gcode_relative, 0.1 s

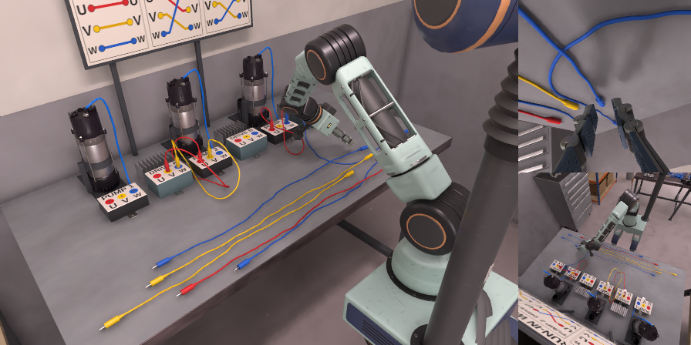R 510 -324 59, -13 -72 -68, 98 -20 3, 25. Base. Camera -204 596 715, 65 -51 -56, -63 -77 -4

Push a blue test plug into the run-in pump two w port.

G91 G1 X-0.9 Y-0.5 Z-1.0 A0.1 B0.1 C0.1 S24.8
